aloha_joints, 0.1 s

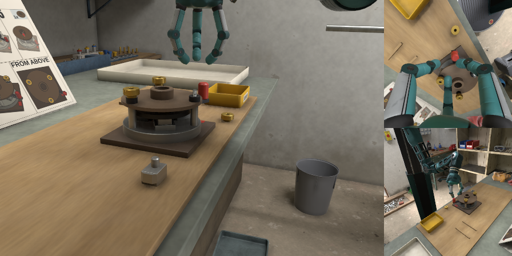R joints -34 14 105 -42 -108 -113, 426 147 157, 0 0 -100, -64 77 0, 38, tips 0 -27 153, 24 14 153, -24 14 153. Torso joints 842. Base. Camera 21 681 237, 58 -74 -34, -78 -62 2
[-0.592, 0.241, 1.827, -0.738, -1.881, -1.981, 0.26, 0.000, -0.027, 0.153, 0.024, 0.014, 0.153, -0.024, 0.014, 0.153, 0.842, 0.000, 0.000, 0.000]

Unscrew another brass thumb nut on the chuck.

[-0.616, 0.354, 1.645, -0.760, -1.942, -1.805, 0.26, 0.000, -0.027, 0.153, 0.024, 0.014, 0.153, -0.024, 0.014, 0.153, 0.842, 0.000, 0.000, 0.000]
